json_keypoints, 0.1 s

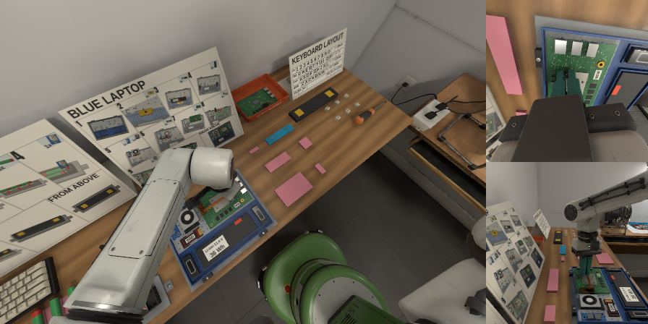R 612 145 42, -1 0 -100, -95 -30 0, 7. Base. Head -35 68. Camera 489 163 569, 31 -22 -93, -57 -82 0
{"arm": {"points": [612.6, 144.3, 162.4, 625.1, 148.9, 42.3, 599.0, 140.8, 42.4]}, "base": [0.0, 0.0, 0.000], "head": [-0.610, 1.185]}

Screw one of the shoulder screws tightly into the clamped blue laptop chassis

{"arm": {"points": [611.9, 143.7, 162.1, 622.2, 141.5, 42.1, 602.4, 145.7, 42.0]}, "base": [-0.2, -0.1, 0.000]}
